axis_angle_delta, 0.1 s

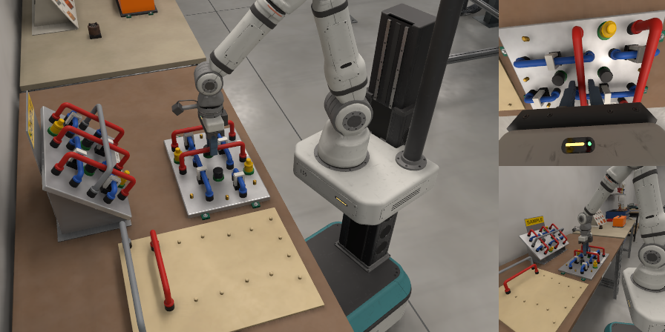R 398 -188 78, 1 0 -100, -34 -94 -1, 23. Base. Camera 1025 784 978, -47 -60 -64, -79 62 0

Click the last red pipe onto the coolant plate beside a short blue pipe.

position: 0.0 0.0 0.8
base: 0.0 0.0 0.0
